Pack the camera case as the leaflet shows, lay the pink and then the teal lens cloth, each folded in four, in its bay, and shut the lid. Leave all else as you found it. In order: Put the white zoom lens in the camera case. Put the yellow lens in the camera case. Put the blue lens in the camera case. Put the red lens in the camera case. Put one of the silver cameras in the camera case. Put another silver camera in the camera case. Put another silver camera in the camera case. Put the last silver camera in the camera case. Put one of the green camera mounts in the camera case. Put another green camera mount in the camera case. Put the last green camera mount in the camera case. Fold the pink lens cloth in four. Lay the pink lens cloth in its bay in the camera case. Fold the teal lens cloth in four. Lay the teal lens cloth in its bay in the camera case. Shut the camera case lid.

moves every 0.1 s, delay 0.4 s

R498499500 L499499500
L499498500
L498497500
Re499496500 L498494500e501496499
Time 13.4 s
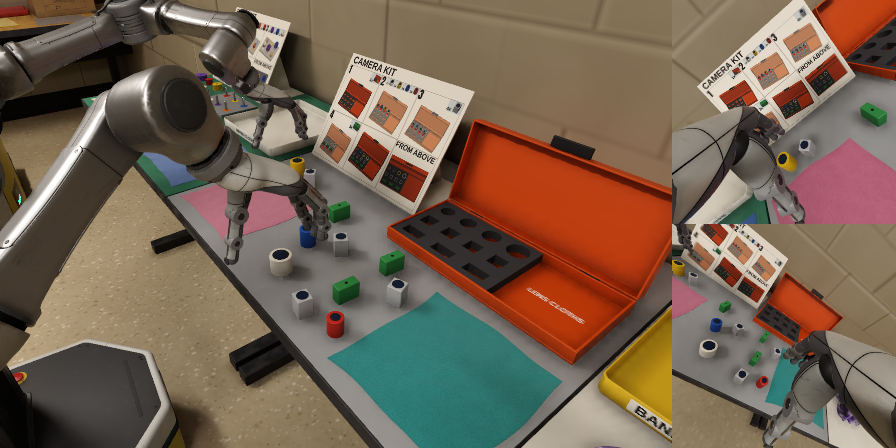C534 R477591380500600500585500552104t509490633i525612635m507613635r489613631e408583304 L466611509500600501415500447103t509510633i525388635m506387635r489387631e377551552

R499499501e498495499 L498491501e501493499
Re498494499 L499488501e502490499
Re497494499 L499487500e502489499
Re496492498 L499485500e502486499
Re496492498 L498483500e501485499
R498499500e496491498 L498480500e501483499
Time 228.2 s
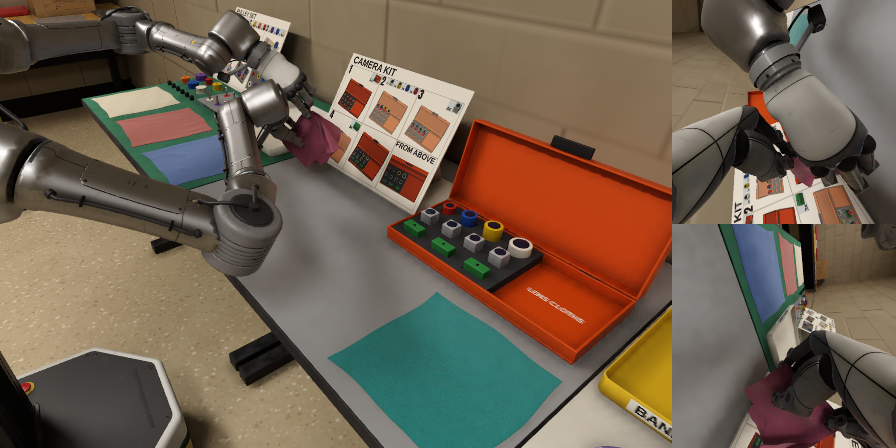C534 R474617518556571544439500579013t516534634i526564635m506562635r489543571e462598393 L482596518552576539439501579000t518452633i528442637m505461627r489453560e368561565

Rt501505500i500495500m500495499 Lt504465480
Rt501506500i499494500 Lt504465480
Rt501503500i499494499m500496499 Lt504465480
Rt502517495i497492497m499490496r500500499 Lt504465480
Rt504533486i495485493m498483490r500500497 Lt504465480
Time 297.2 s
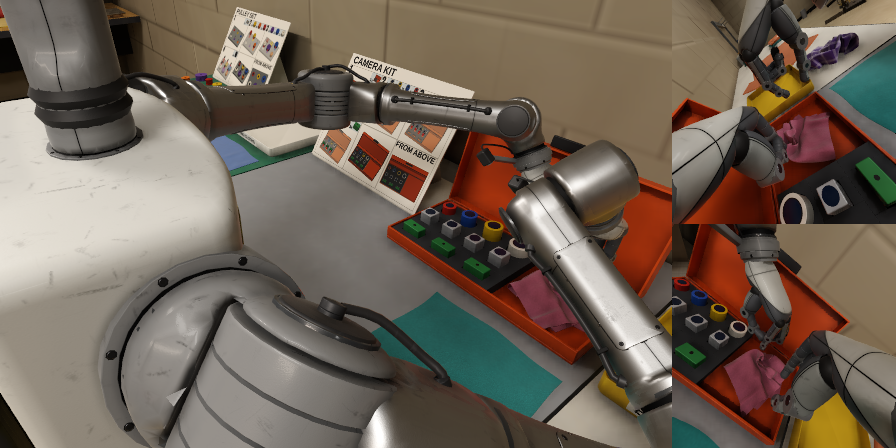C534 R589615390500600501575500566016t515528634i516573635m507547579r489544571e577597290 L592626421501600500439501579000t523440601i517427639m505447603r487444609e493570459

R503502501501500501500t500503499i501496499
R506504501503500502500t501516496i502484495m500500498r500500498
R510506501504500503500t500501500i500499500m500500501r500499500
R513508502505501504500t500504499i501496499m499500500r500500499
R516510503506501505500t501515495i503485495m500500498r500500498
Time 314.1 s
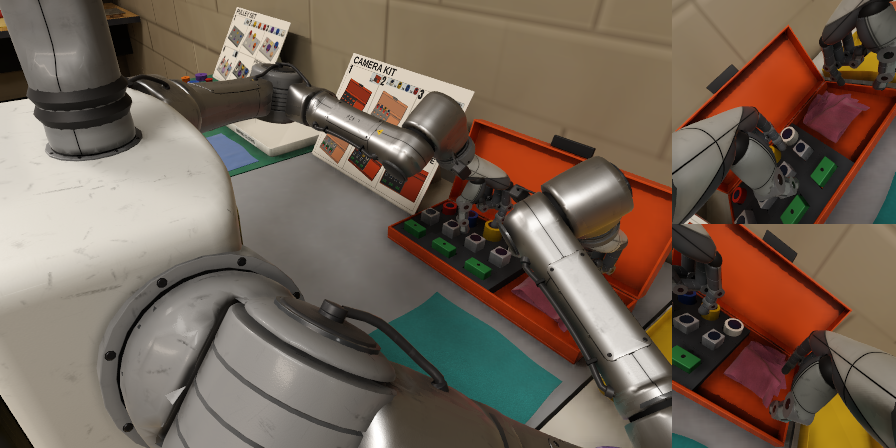C534 R590620391498600503580499560028t514520634i516582636m507547580r489543571e576601290 L565619428502600500405502468028t513480634i516419635m507453580r489457571e468573475

R495499498499500500500 L491500499501491501500
R496499499499500500500 L494500499501494501500
R497500499 L496500499500497500500
L497499499
R499499499
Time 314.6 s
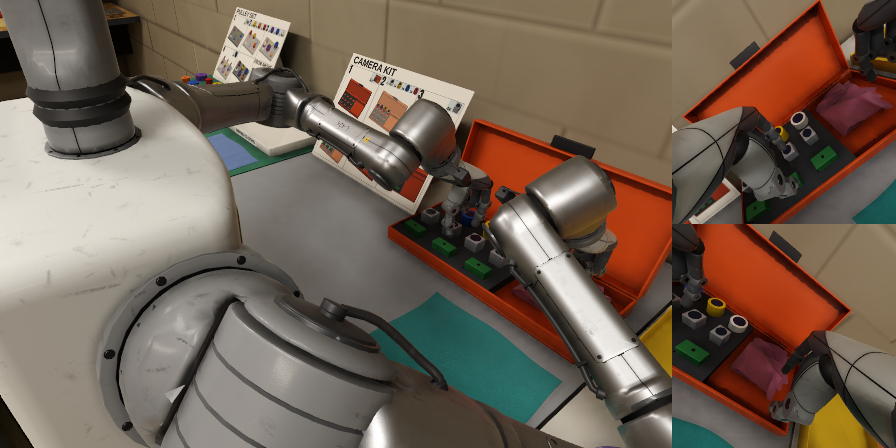C534 R587620390500600501580499559028t514520634i516582636m507547580r489543571e575602290 L558619429501600500416501445028t513480634i516419635m507453580r489457571e468575475

hold
hold
B499500500
B492497500
B480493500
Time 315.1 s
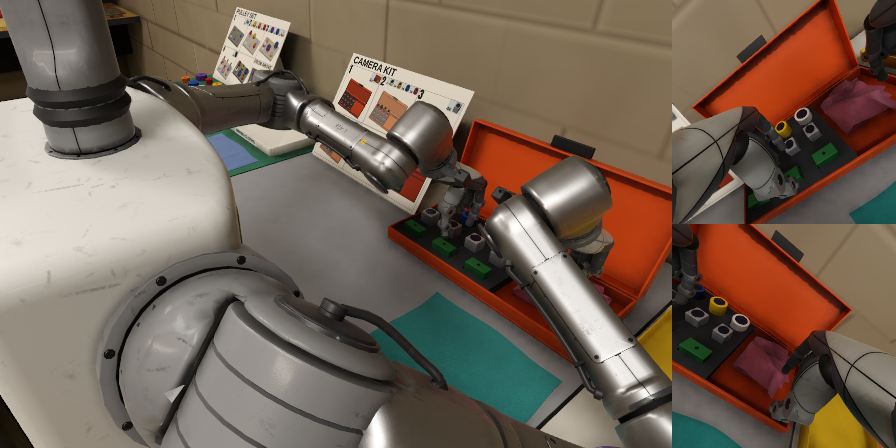C534 R586620389500600500580500560028t514520634i516582636m507547580r489543571e575602291 L556619428501600500420501440028t513480634i516419635m507453580r489457571e469575474

B466488501
B454484501
B446481501
B442480501
B442479501
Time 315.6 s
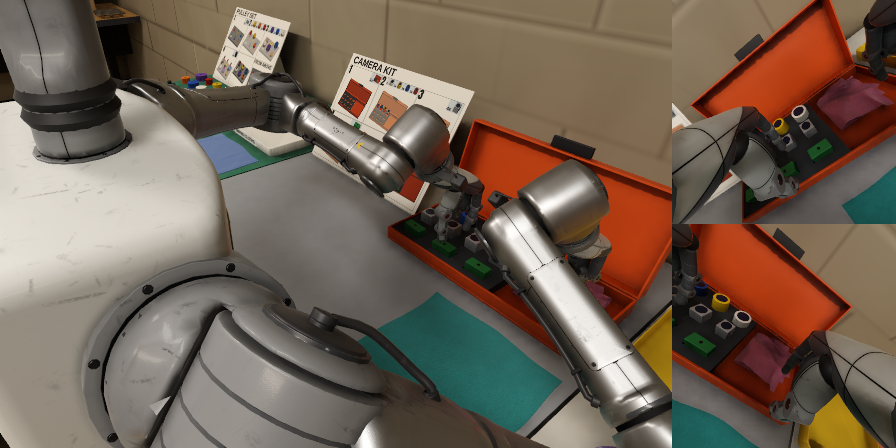C534 R583620386500600500580500560028t514520634i516582636m507547580r489543571e573602288 L553620425500600500420500440028t513480634i516418635m507453580r489457571e466575471

B444480501
B451483501
B461486500
B473490500
B486495500
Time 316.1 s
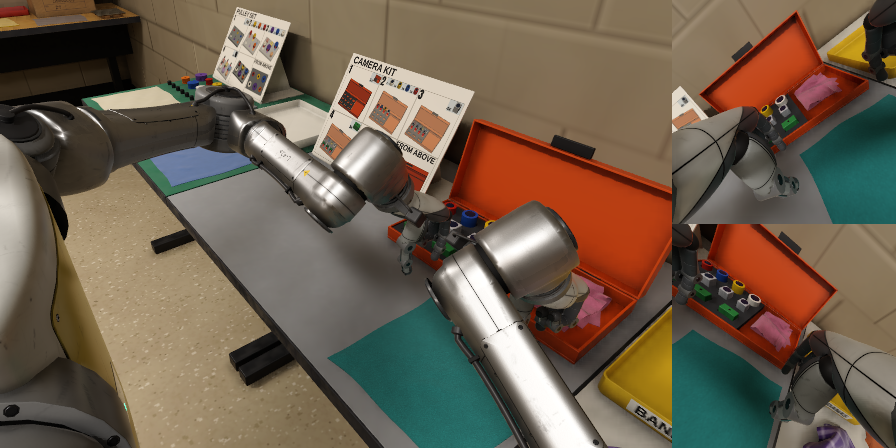C534 R563620361500600501580500560028t514520634i516582636m507547580r489543571e555602265 L533619400501600501420501440028t513480634i516418635m507453580r489457571e448575448

hold
hold
hold
hold
hold
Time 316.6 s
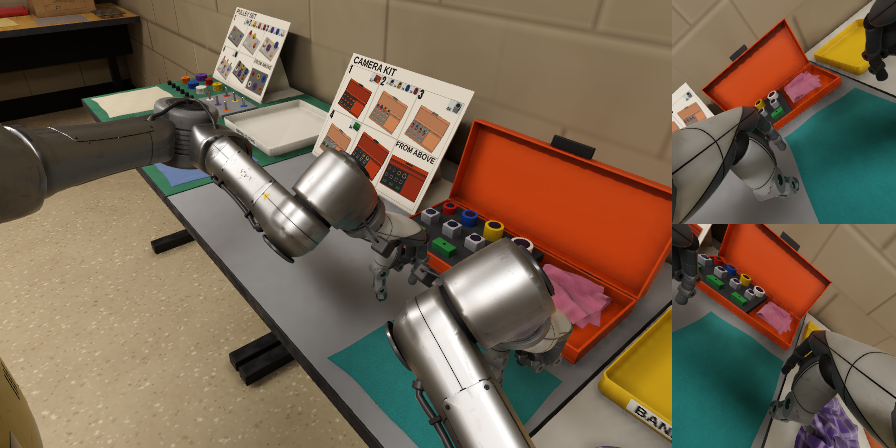C534 R553620348500600501580500560028t514520634i516582636m507547580r489543571e543602250 L523619387501600501420501440028t513480634i516418635m507453580r489457571e436575433

hold
hold
R499502500 L500503499
R499506499 L499506498
R500511499 L499511498
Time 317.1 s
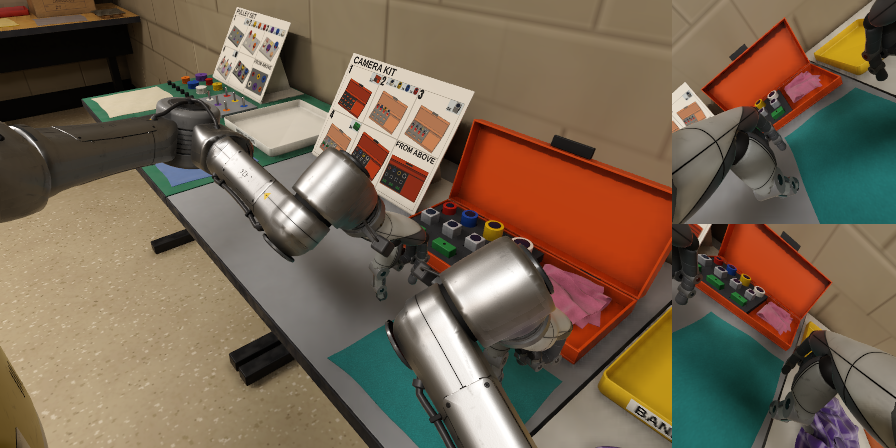C534 R553620349500600501580500560028t514520634i516582636m507547580r489543571e543602250 L523619387501600501420501440028t513480634i516418635m507453580r489457571e436575433

R500514499 L500515499500499500500
R500519499 L501520499
R501522498500499500500 L501523499
R501524498 L501525499500499500500
R501523499 L501525498e501513495
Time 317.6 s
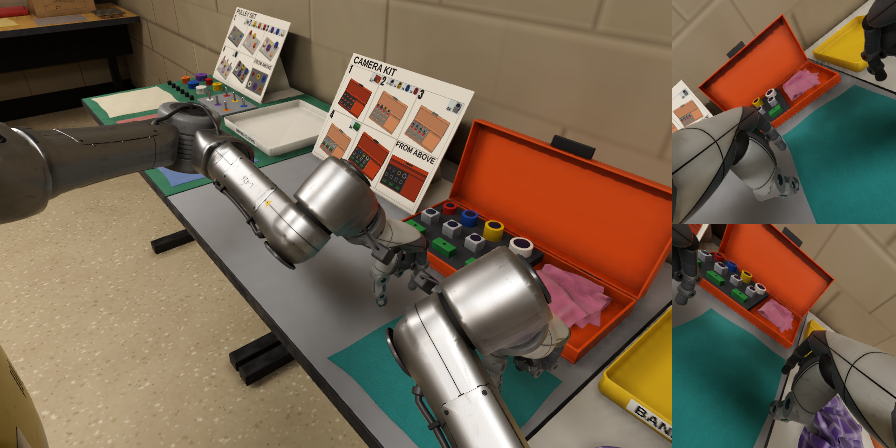C534 R554623349500600500580500560028t514520634i516582636m507547580r489543571e543603250 L523623387501600500420501440028t513480634i516418635m507453580r489457571e436577433

R500520499 L501521499
R499517500 L500516500
R499513499 L499512499
R499507499 L499508499
R500502499
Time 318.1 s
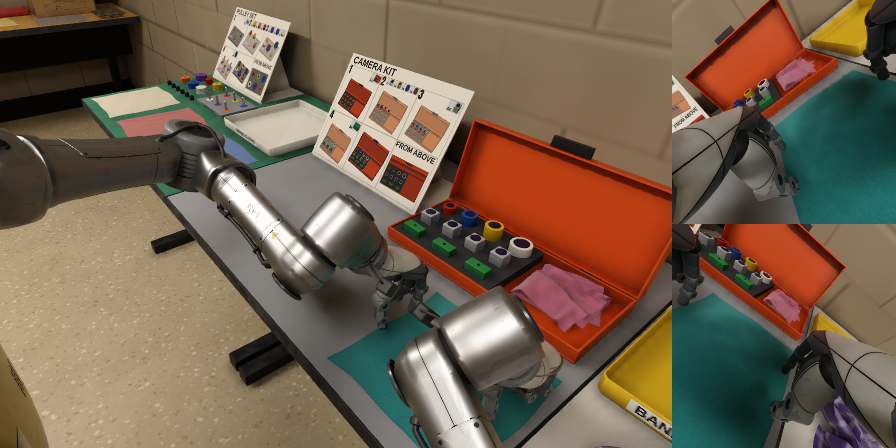C534 R554636348500600500579500561028t514520634i516582636m507547580r489543571e539609246 L525636387500600500421500439028t513480634i516418635m507453580r489457571e436585430

hold
L499499500
hold
R499500500
R499502500 L499501499
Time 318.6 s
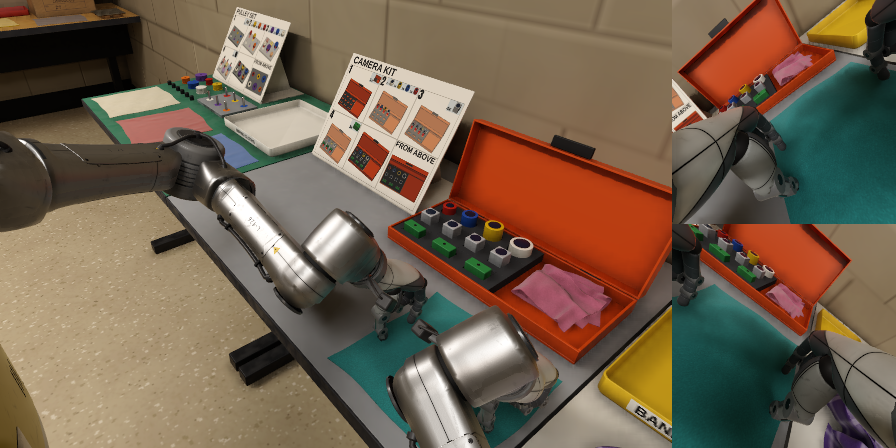C534 R555640348500600500580500561028t514520634i516582636m507547580r489543571e537611245 L524640387500600500421500439028t513480634i516418635m507453580r489457571e435588430

R499504499 L499504499
R499504499 L499504500
R499503500 L499503500
R499502500 L499503500
R499503500
L499502500
R500502500500500500500
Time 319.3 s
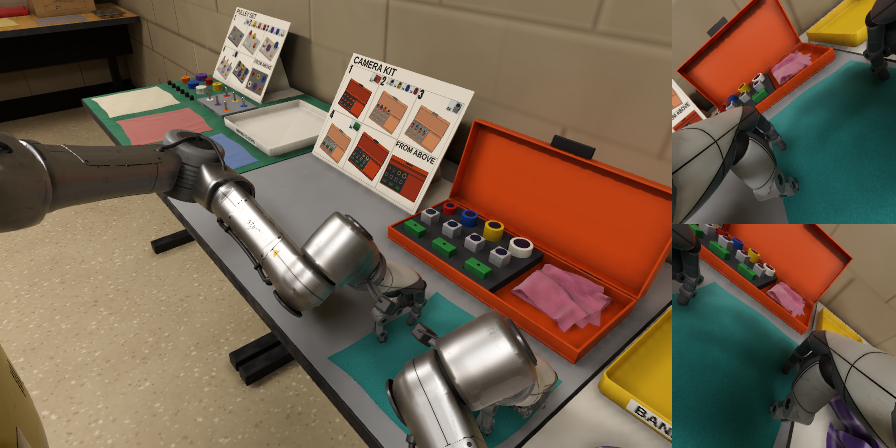C534 R554642348500600500580500561028t514520634i516582636m507547580r489543571e537612245 L524642387500600500421500439028t513480634i516419635m507453580r489457571e435589429

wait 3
Rt501503500i500496500 Lt501496500i500503501
Rt501505500i500495500 Lt501494500i500504500
Li500505500
R499501499t501504500i500494500 L499503500t501495500i500506500
Rt501504500i500494500 Lt501495500i500505500
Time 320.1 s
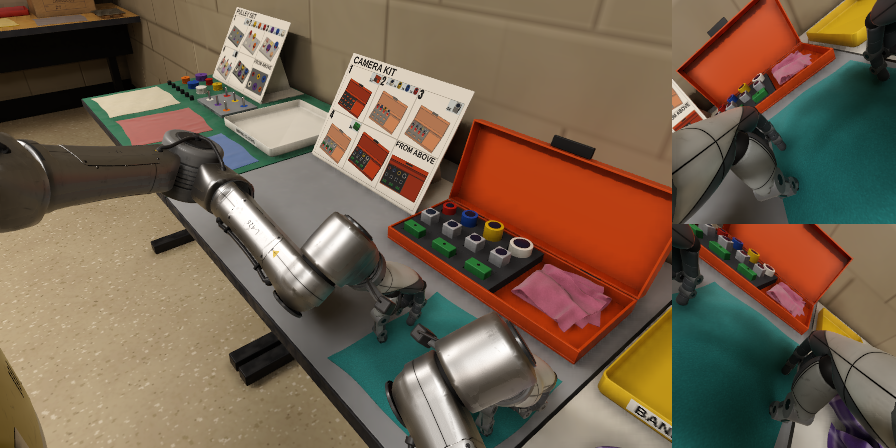C534 R555642348500600501580499561029t513519634i516581635m507547580r489543571e537612245 L524642387500600500421501439028t513480634i516418635m507453580r489457571e435589429

R499502499t501504500i500494500 L499502500i500506500
Rt500504500i500493499 Lt501495500i500506500
Rt500504500i500493499 Lt501495500i500506500
Rt501504500i501493500 Lt501495500i500507500
Rt501504500 Lt501495500i501507500
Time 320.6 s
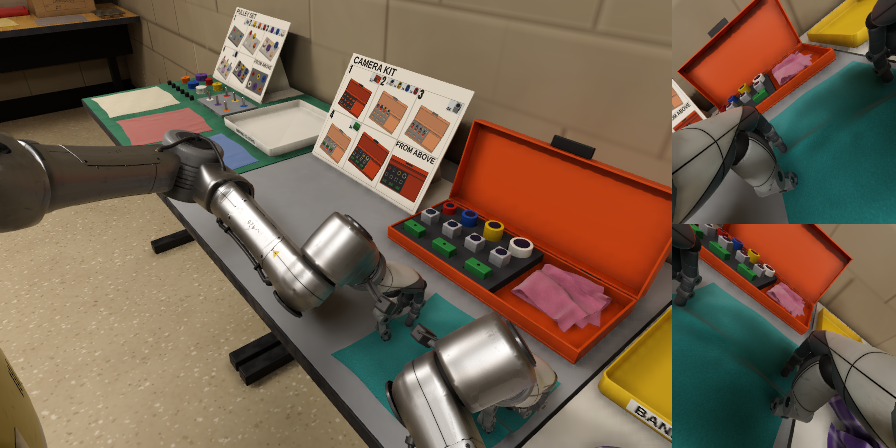C534 R555642348500600501580499561020t514525634i516576636m507547580r489543571e537612245 L525642387501600501421501439018t515473634i516423636m507453580r489457571e435589429

Rt501504500i501495500 Lt501495500i501508499
Rt501504500i501494500 Lt501495500i501508499
R499501500t501504500i501494500 Lt501495500i501507500
Rt501504500i501493500 Lt501495500
R499502499t501504500i501493499 Lt501495500i501506500
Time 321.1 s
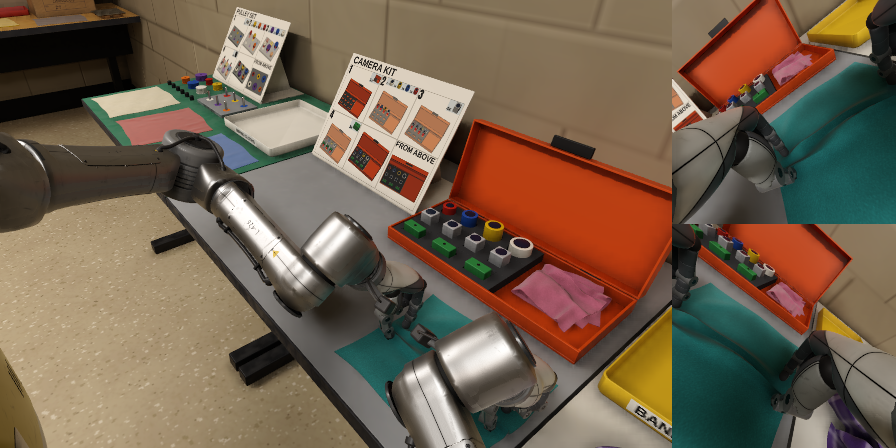C534 R555642348500600501580499561011t515530634i517568636m507547580r489543571e537612245 L525642387501600501421501439006t516466635i517433636m507453580r489457571e435589429

R499502499t501504500i501492499 Lt501495500i501507500
Rt501504500i501493499 Lt501495500i501507499
Rt501504500i500494499 Lt501495500i501507498
Rt501505500i500495499 Li500503499
Rt501505500i501496499 Lt502483494i503519493m500500498r500500499
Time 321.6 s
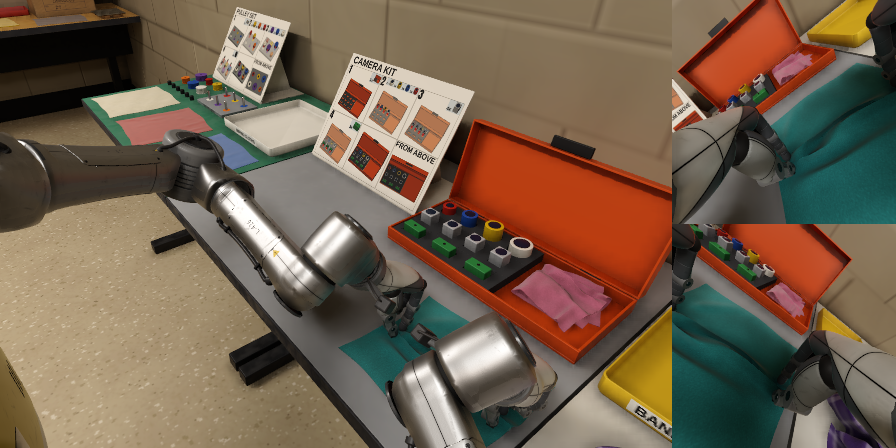C534 R555642348500600501580499561002t516535634i518561636m507547580r489543571e537612245 L525642387501600501421501439000t517460635i518440636m507453580r489457571e435589429

Rt501504500i501496499 Lt504467484i506533483m500500496r500500497
Rt501515495i502487495m500500499r500500499 Lt506457476i509541474
Rt504529488i505472486m500500497r500500497 Lt506458477m500500497r500500497
Rt506541478i509460475m500500496 Lt506458477m500500497r500500497
Rt506541478r500500497 Lt506458477m500500497r500500497
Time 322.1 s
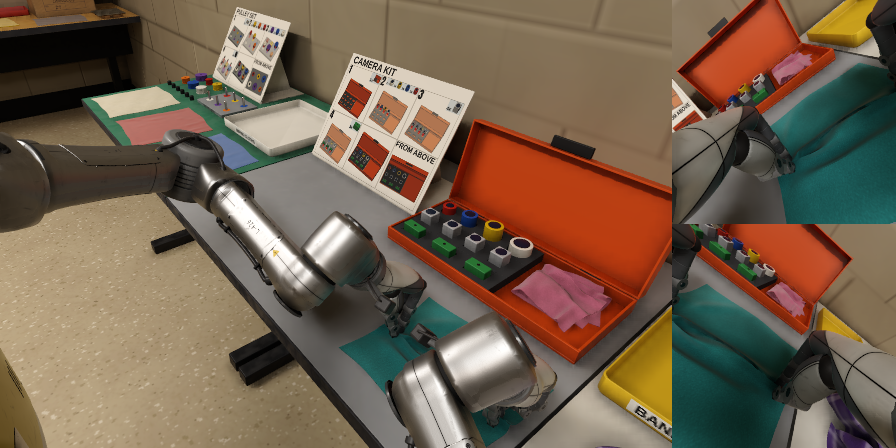C534 R554642348500600501580500561000t516538635i518555636m507547580r489543571e537612245 L524642387500600500421501439000t517456635i518448635m507453579r489457571e435589429

Rt506541478m500500497r500500497 Lt506458477m500500497r500500497
Rt506541478m500500497r500500497 Lt506457477m500500497r500499497
Rt506541478m500500497r500500497 Lt506457477m500500497r500499497
Rt506541479m500500497r500501497 Lt506457477m500500497r500499497
Rt506541479m500500497r500501497 Lt506457477m500499497r500499498
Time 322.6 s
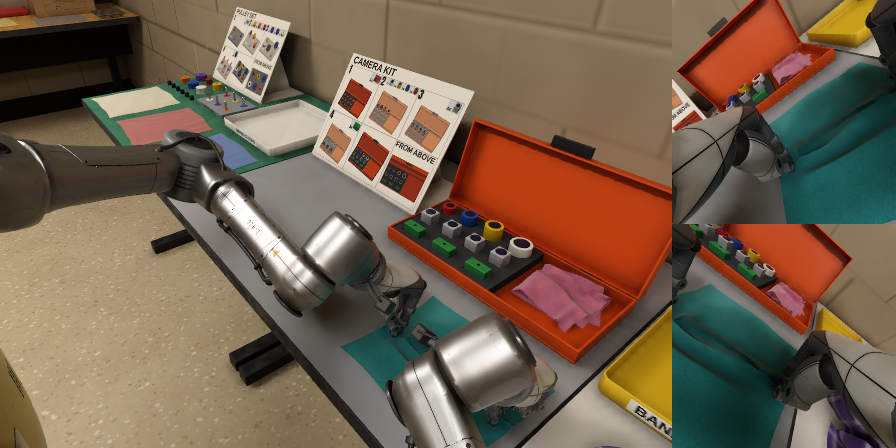C534 R554642348500600501580500561000t517540635i518554635m507547576r489543568e537612245 L524642387500600500421501439000t517457635i519448635m507453573r489456565e435589429

Rt506541479m500500497r500501497 Lt506457477
Rt506541479m500501497r500501498 Lt506457477m500499499r500498499
Rt506541479 Lt506457477
Rt506541479m500501498r499502499 Lt506457477
Rt506541479 Lt506457477
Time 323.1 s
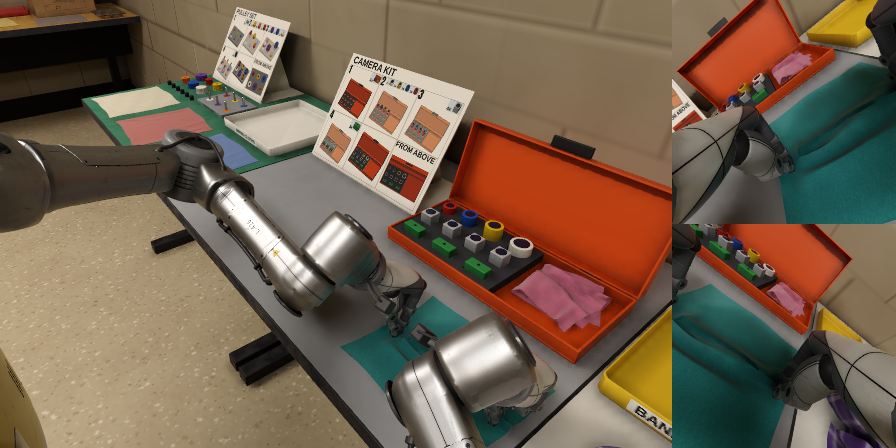C534 R554642348500600501580500561000t517540634i518554635m507547571r489544562e537612245 L524642387500600500421501439000t517457635i519448635m507452569r489455561e435589429

Rt506541479 Lt506457477
Rt506541479 Lt506457477
Rt506541479 Lt506457477
Rt506541479 Lt506457477
Rt506541479 Lt506457477
Rt506541479 Lt506457477
Rt506541479 Lt506457477
Rt506541479 Lt506457477
Rt506541479 Lt506457477
Rt506541479 Lt506457477
Rt506541479 Lt506457477
Rt506541479 Lt506457476
Rt506541479 Lt506457476
Rt506541479 Lt506457477
Rt506541479 Lt506457477
Rt506541479 Lt506457477
Rt506541479 Lt506457476
Rt506541479 Lt506457476
Rt506541479 Lt506457477
Rt506541479 Lt506457477
Rt506541479 Lt506457477
R499501500t506541479 L499501500t506457476
R499499500t506541479 L498499500t506457476
R499496500t506541479 L498496499t506457476
R499493499t506541479 L498493499t506457477
R499490498t506541479 L498490498t506457477
R498487498t506541479 L497487498t506457476
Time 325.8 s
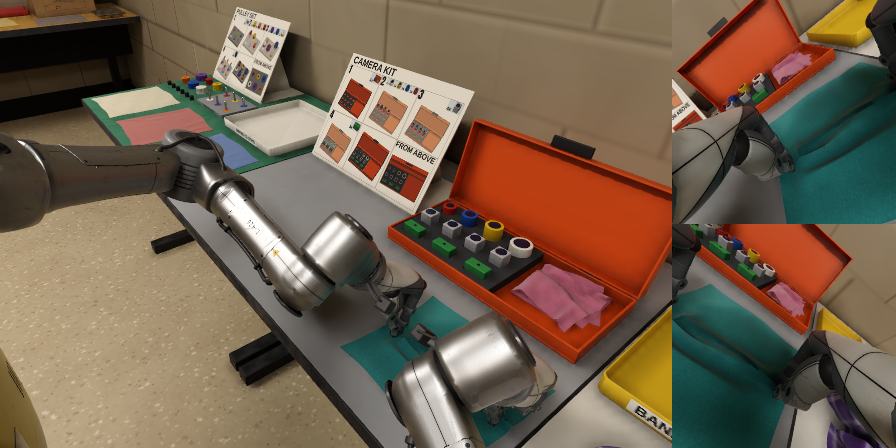C534 R554642348500600500580500561000t517540634i518554635m507548567r488547560e537612245 L524642387500600500421500439000t517456635i519448635m507452568r489453560e435589429

R497487498t506541479 L498487499t506457476
R497488499t506541479 L498488500t506457476
R498491499t506541479 L499491499t506457477
R499492500t506541479 L499493499t500497499i499498501m500501503r500502503
R499495500t506541479 L499495499m500501507r500503506
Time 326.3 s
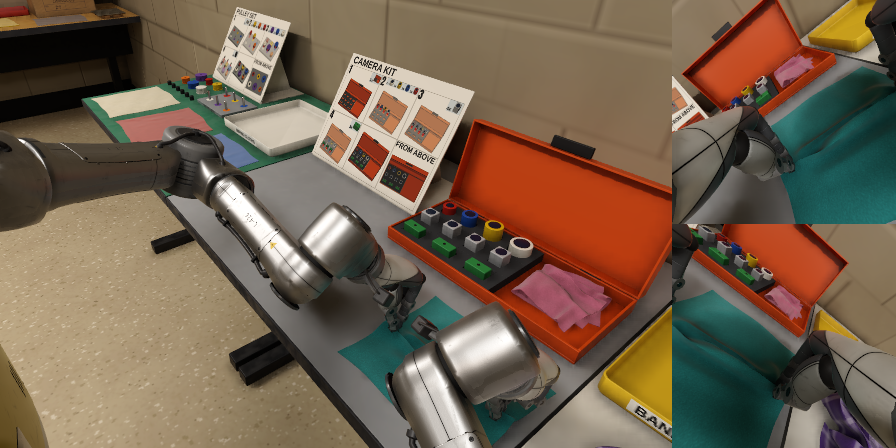C534 R554637348500600501580499561000t517540635i518554635m507548567r488547560e538611245 L524637386500600500421501439000t517457635i519448635m507452568r489453560e435587430

R499497500t506541479 Lm500501508r500502507
Rt506541479 Lt501488496i501508497m500500506r500501506
R499499499t506541479 Lt502484495i502512496m500500502r500500502
Rt506541479 Lt501496499i500499500
Rt506541479 Lm500500501r500500501
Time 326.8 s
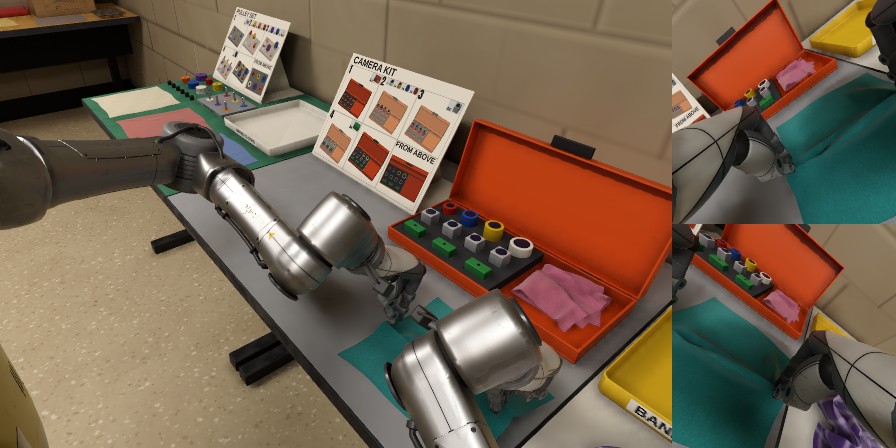C534 R554634348500600501580500561000t517540635i518554635m507548567r488547560e539609246 L523634386500600500421500439000t517458635i518445635m507453573r489456565e436585431

Rt506541479 Lt503471487i505526487r500500501
Rt506541479 Lt506459478i509540477m500500497r500499497
Rt506541479 Lt506459477i509540476r500500497
R499497500t506541479 L499497499t505465482i507534481m500500497r500500497
R499495499t506541479 L499495499t503473488i505526487m500500497r500500497
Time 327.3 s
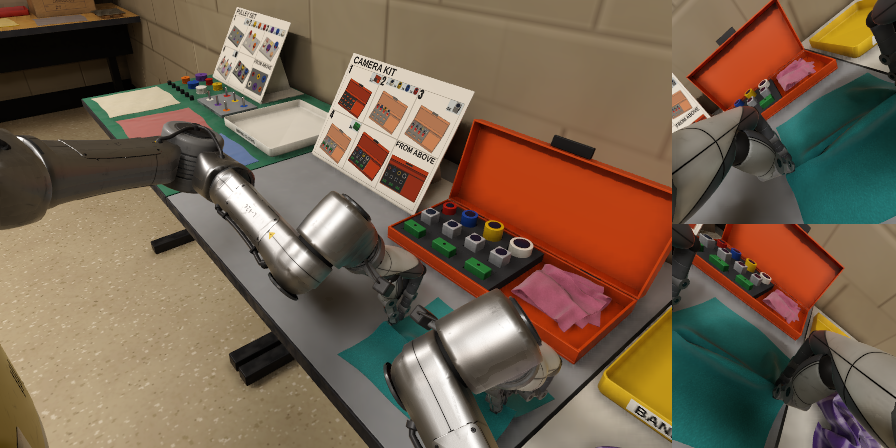C534 R554634347500600501580500561000t517540635i518554635m507548567r488547560e539609246 L523634386500600500421500439000t518455635i518444635m507453578r489456569e436585431

R498491499t506541479 L498491499t503474488i505525488m500500497
R497489498t506541478 L497488499501500500500t503474488m500499498r500499498
R496486497t506541478 L496485498t503473487i505526487
R496484497t506541479 L496484497t503472487i505527487e504490501
R496482497t506541479 L495483496t504469486i506529485e503488502
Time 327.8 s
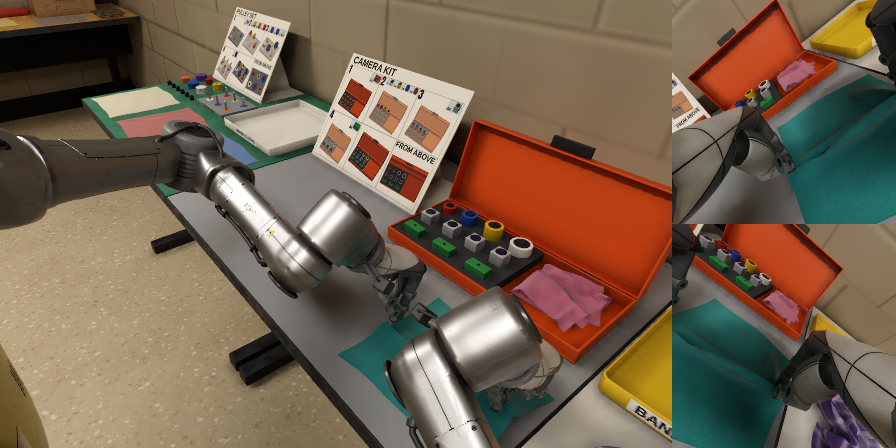C534 R553633347500600501580500561000t517540635i518554635m507548567r488547560e539609246 L523633386500600500421500439000t518455635i518445635m507453573r489456564e436585431

R496481497t506541479 L495482496t504469485i506530484m500500499
R496481496t506541478 L495482496t503473488i505526487
R495482496499499500500t506541478 L495481496t503473488
R495482497t506541478 L494481496t503471487i505527487
R494481497t506541479 L494481496t504470486i506528486
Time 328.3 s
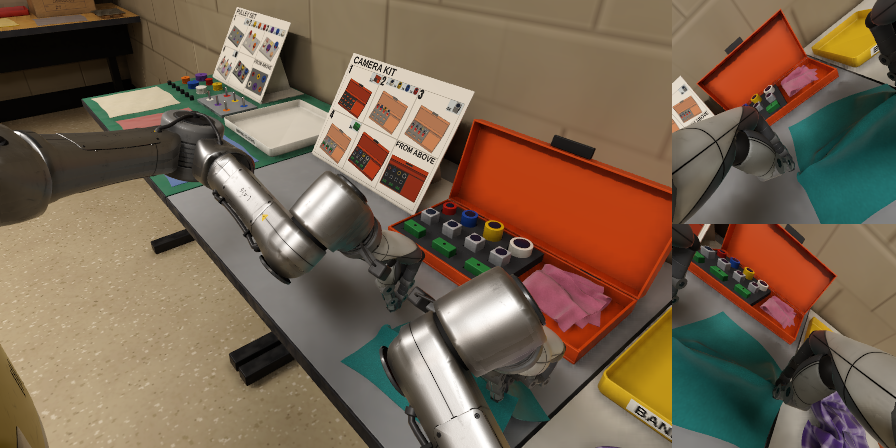C534 R552624346500600501580499561000t517540635i518554635m507548567r488547560e541605247 L521624385500600501421501439000t518455635i518445635m507452571r489455563e437579432

R494482496t506541479 L494482496t503472488i505527487
R493483496t506541478e505491502 L495482496t502478491i504522491m500500501
R495484496t506541478e505491502 L496484496t502478491i504521491r500500501
R496486496t506541478e504493502 L496486497t500498499i500499500m500501503r500501502
R497490497t506541478e504493501 L496490497i500499500m500501505r500501504
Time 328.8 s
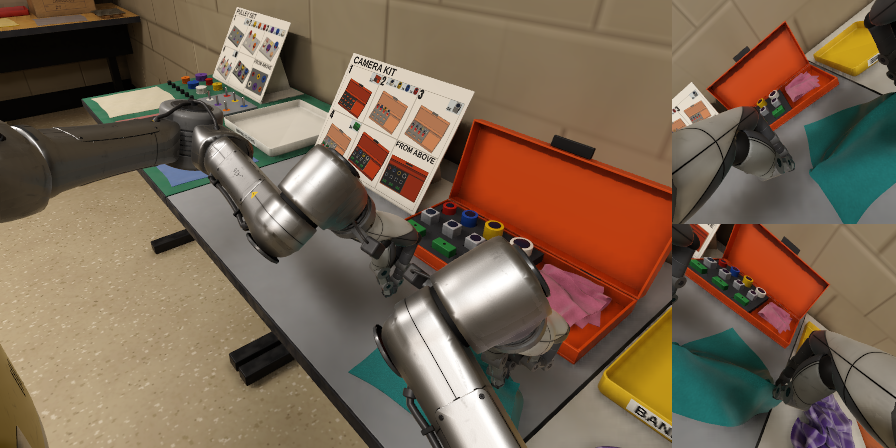C534 R550616344500600500579500561000t517540635i518554635m507548567r488547560e543602248 L519615383500600501421501439000t518455635i518445636m507452570r489455563e437576433

R497492498t506541478e505489499 L497492497t503473488i505525488r500501504
R497494499t506541478e504491499 L499495498t506458477i509541475m500500499r500500499
Rt506541478e502496500 Lt506459478i509540476m500500497
Rt506541478 Lt505460478m500500497
Rt506541478 Lt504469484i507533482m500500497r500499497
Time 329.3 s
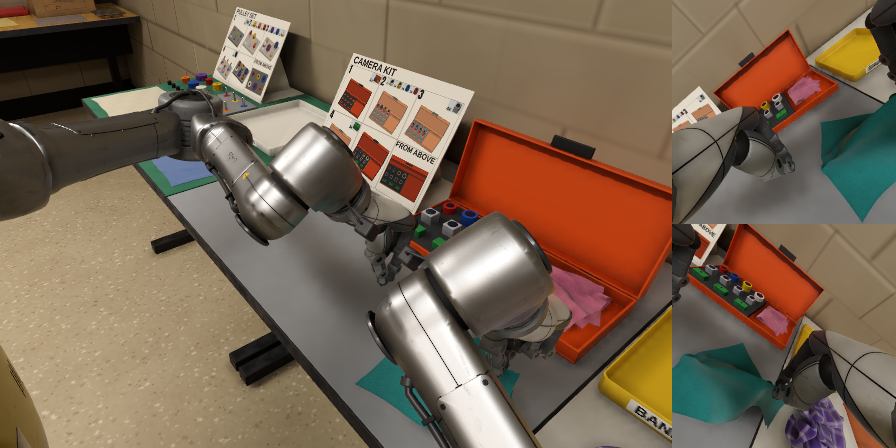C534 R548609343500600500579500561000t517540634i518554635m507548567r488547560e545598249 L517609381500600501421501439000t517456635i518443636m507453575r489456566e438572433

Rt506541478 Lt503476489i506528487m500499497
Rt506541478 Lt503475489m500499498
Rt506541478 Lt503474488i506529486m500499500
Rt506541478 Lt502478491i504524490m500500501r500500501
Rt506541478 Lt502479491i504522490
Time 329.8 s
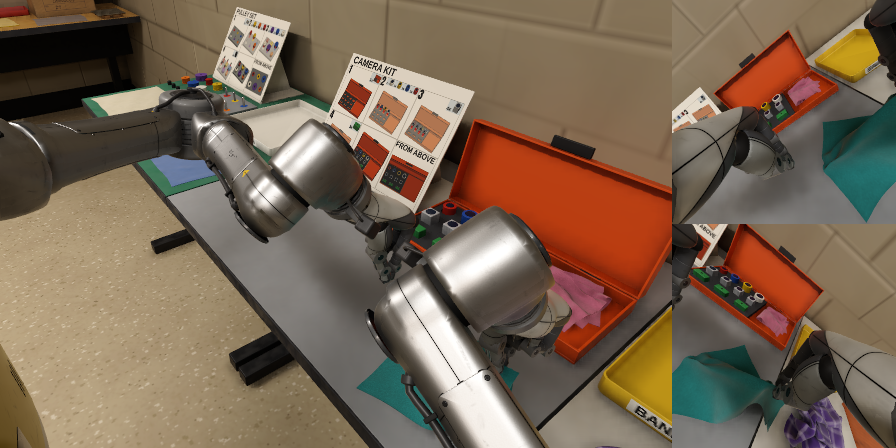C534 R547608343500600500579500561000t517540634i518554635m507548567r488547560e546596248 L517608381500600501421501439000t518453634i518443636m507453571r489455562e439571433

Rt506541478 Lt502480492i503518493m500500501
Rt506541478 Lt501485494i501509497m500501504r500500501
Rt506541478 Lt497506501i500494501m499502521r500501502
Rt506541478 Lt495524503i502463503m498479551r500501504
Rt506541478 Lt492546500i505449500m500452555r500501506
Rt506541478 Lt494539499i505455497m501443536r500501506
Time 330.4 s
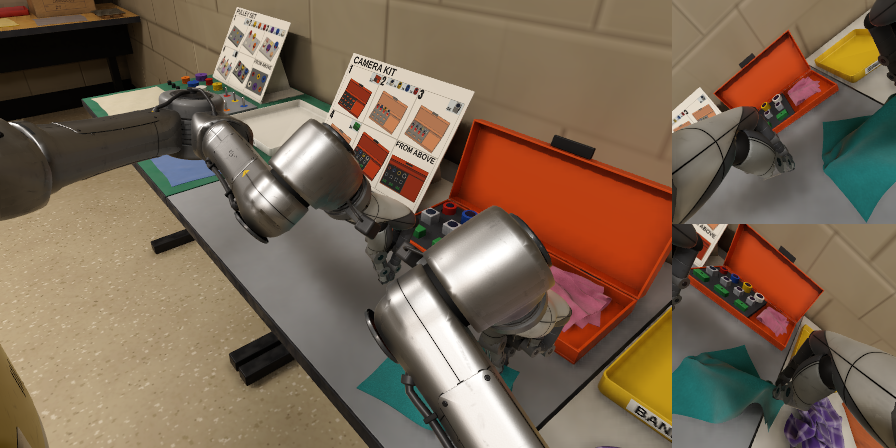C534 R547608343500600500579500561000t517540635i518554635m507548567r488547560e546596248 L517608381500600501421501439000t518454635i519444636m507452571r489455563e439571433

Rt506541478 Lt496529496i505477496m502462512
Rt506541478 Lt498516497i503488497m501481501
Rt506541478 Lm500488500
Rt506541478 Lt500503499m500498500
Rt506541478 L500501499t501495500i500502500m500508500
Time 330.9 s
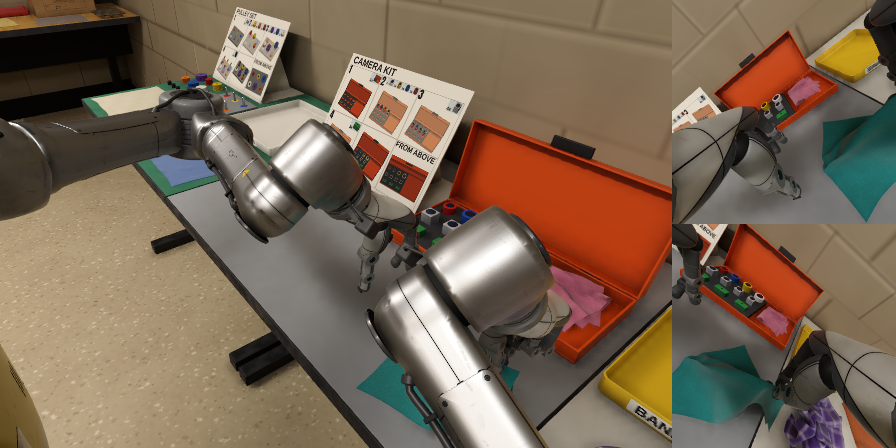C534 R547608343500600500579500561000t517540635i518554635m507548567r488547560e546596248 L517608381500600501421501439081t510498636i523397637m506403635r489456570e439571433

R500501499t506541478 L501503497t501491500i500506500m500513500
R500502499t506541478 L503507496500501500500t502489500i500509500m500512500
R499502499t506541478 L505511495500502500500t502490500i500509499m500510500
R499502500t506541478 L507516494500503500500t502490500i500510500m500510500
R499503500t506541478 L508519493500504500500t502490500i500510500m500510500e505509495
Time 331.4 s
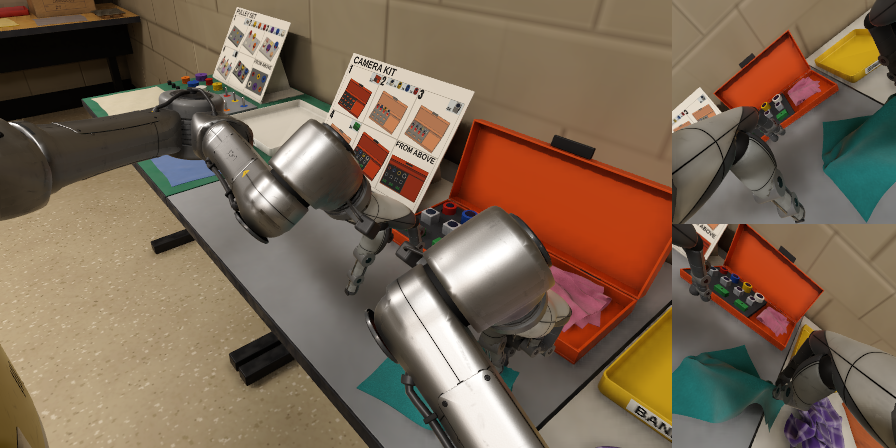C534 R547608343500600500579500561000t517540635i518554635m507548567r488547560e546596248 L517608381500600501421501439099t509507633i525389635m507394635r489457571e439571433

R499503499500501500500t506541478 L510520492500504500500t502489500i500510500m500506500e505509495
R499503499t506541478 L511520492500504500500t502490500i500510500m500505500
R500503499t506541478 L511520492500504499500t501496500i500505500m500504500
R500504499t506541478 L511521493499503499500t500497500i500505500
R499504499t506541478 L511521493499503499500t500501500i500501500m500501500
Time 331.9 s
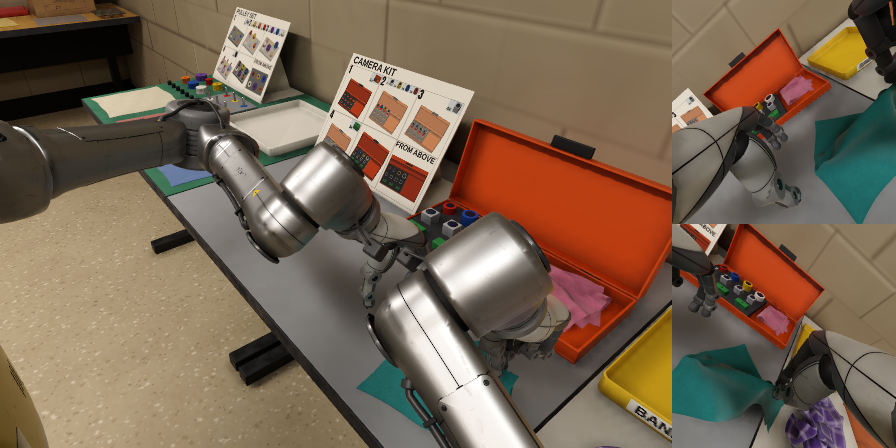C534 R547610343500600500579500561000t517540635i518554635m507548567r488547560e546597248 L521615379500600501419500442065t512490633i525405635m507412635r489457571e441575431

R499504499t506541478 L510522493500504500500t500489499i500506500m500505499r500500499
R500503499t506541478 L508522493500504500500t500500501i500501500m500501500r500500501
R500502499t506541478 L507521495500503499500t500495500i500503500m500502500r499500500
R499502499t506541478 L504520497t499503501i501500500m500498501r500500501e501510496
Rt506541478 L502517498
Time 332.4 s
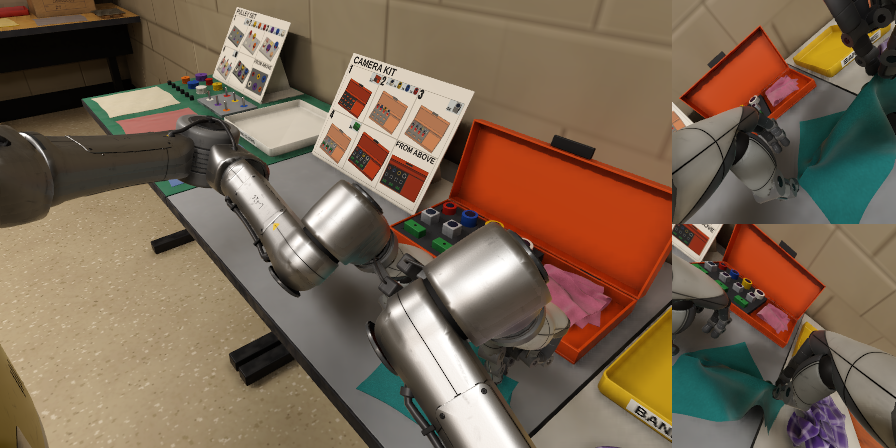C534 R548612342500600500580500561000t517540635i518554635m507548567r488547560e545598247 L527626375500600500415500447049t513482633i525416635m507418635r489457571e444582427

R499501499t506541478 L500512500
Rt506541478 L499508500t500501500m500499500
R499501500t506541478 L499504500i499500500
Rt506541478
Rt506541478
